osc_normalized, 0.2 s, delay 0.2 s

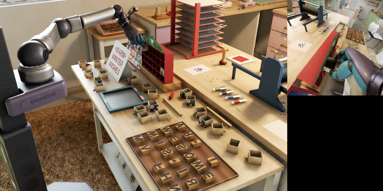R 724 90 217, 39 -12 -91, -28 -96 0, 24, tips 14 20 124, 15 73 125, 6 45 63, -10 43 56, -22 42 51. Base. Camera -339 -1151 788, 57 66 -49, 75 -66 -3

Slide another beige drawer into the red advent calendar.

[0.039, -0.013, -0.003, 0.000, 0.000, 0.000, 0.82, 0.000, 0.000, 0.000, 0.000, 0.000, 0.000, 0.000, 0.000, 0.000, 0.000, 0.000, 0.000, 0.000, 0.000, 0.000, 0.000, 0.000, 0.000]
